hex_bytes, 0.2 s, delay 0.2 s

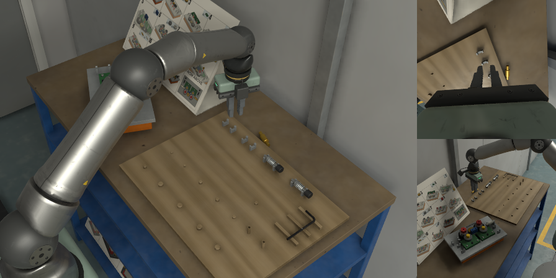R 76 956 1067, 0 100 0, 95 0 31, 16. Base. Camera 1040, 0 71 71, 100 0 0

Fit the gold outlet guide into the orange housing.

79D8F38927F07F47EADA2800800800
